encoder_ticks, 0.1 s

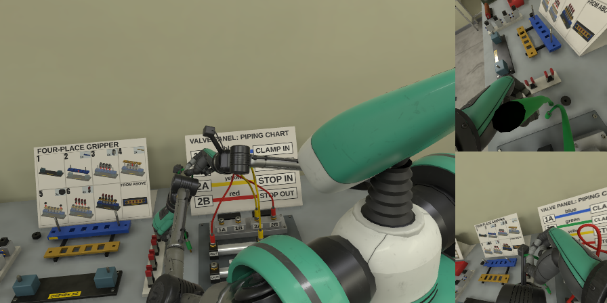R joints 74 19 -68 97 16 -74 132, 609 76 1156, 53 66 -53, 78 -63 0, 0, tips 18 36 107, 19 51 109, 7 44 66, -10 42 58, -22 40 53. L joints 54 16 -42 76 18 -99 100, 613 138 954, 11 -32 -94, -42 -87 25, 12, tips 15 -28 124, 15 -65 125, 6 -43 74, -10 -40 67, -22 -40 59. Torso joints 323. Base. Camera -236 436 1673, 76 -46 -45, -54 -84 -6
2888,2259,1269,3153,2234,1201,3549,0,18,36,107,19,51,109,7,44,66,-10,42,58,-22,40,53,2664,2232,1571,2907,2255,924,3188,12,15,-28,124,15,-65,125,6,-43,74,-10,-40,67,-22,-40,59,323,0,0,2048

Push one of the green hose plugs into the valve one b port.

2888,2259,1269,3153,2233,1201,3549,0,18,41,104,20,46,106,7,44,66,-10,43,58,-22,40,53,2663,2232,1572,2908,2255,925,3188,12,15,-28,124,16,-65,125,6,-43,73,-10,-40,66,-21,-39,59,323,0,0,2048
